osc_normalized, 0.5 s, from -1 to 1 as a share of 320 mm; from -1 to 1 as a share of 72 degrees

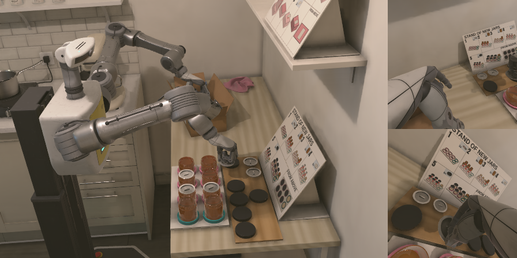R 615 53 91, 1 -3 -100, 98 -21 1, 0, tips 18 43 122, 19 57 124, 7 47 73, -11 44 64. L 500 361 228, 4 -34 -94, -99 -13 0, 55, tips 11 -2 134, 16 -100 136, 7 -47 80, -11 -44 71. Base. Camera 539 -1391 1101, -3 86 -50, 100 1 -5

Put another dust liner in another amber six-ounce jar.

[-0.206, -0.129, 0.004, -0.032, 0.005, 0.023, 1.00, 0.000, 0.000, 0.000, 0.000, 0.000, 0.000, 0.001, 0.004, -0.015, 0.000, 0.003, -0.009, -0.001, 0.000, 0.001, 0.000, 0.000, 0.000, -0.07, 0.000, 0.000, 0.000, 0.000, 0.000, 0.000, 0.000, 0.000, 0.000, 0.000, 0.000, 0.000, 0.000, 0.000, 0.000]
